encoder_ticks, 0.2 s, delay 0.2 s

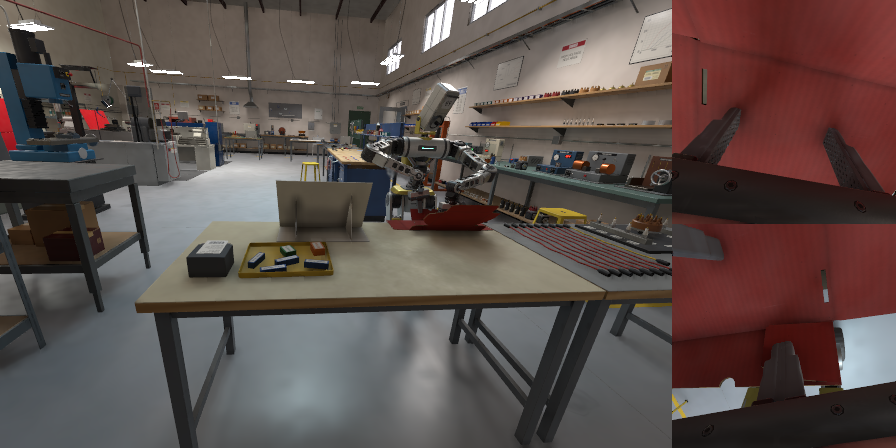R joints 85 38 -113 121 69 -57 86, 335 -81 57, 5 22 -98, 4 -98 -21, 0. L joints 67 17 -91 81 69 -80 68, 446 36 15, 1 0 -100, 1 -100 0, 88. Torso joints 441. Base. Camera 1845 -714 485, -94 9 -32, 8 100 5
3013,2486,758,3428,2837,1398,3027,0,2810,2236,1016,2974,2829,1142,2819,88,441,0,0,2048

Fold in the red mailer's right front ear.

3009,2477,759,3416,2850,1393,3023,0,2798,2235,1009,2962,2825,1155,2808,88,441,0,0,2048
